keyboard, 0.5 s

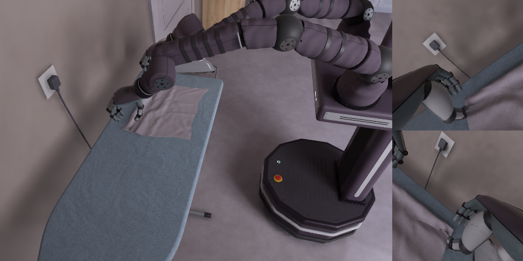R -170 680 1000, -18 98 1, -98 -18 11, 37, tips 15 16 139, 21 68 140, 4 68 140, -12 68 136, -27 71 121. L -237 682 755, -15 99 3, 96 16 -21, 37, tips 15 -16 140, 21 -67 140, 4 -68 141, -12 -68 136, -27 -71 121. Camera 1622, -1 71 71, 100 1 0

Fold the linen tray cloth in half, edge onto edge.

R> d37 r3 s6 k1 e3 l5 L> d39 r4 s12 k1 e1 l4 x1
